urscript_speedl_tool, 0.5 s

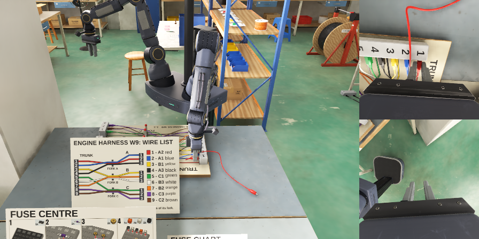R -542 547 1679, 0 100 -1, -88 0 48, 23. L 71 827 1004, -1 100 0, 1 0 -100, 11. Base. Camera 878, 0 52 85, 100 0 0

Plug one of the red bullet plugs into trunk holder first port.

speedl(in_tool([0.000, 0.001, 0.001, 0.00, 0.00, 0.00]), a=5) # right
rq_move(201) # right
speedl(in_tool([0.020, -0.003, 0.000, 0.00, 0.00, 0.00]), a=5) # left
rq_move(254) # left
set_base([0.000, 0.000, -0.002])
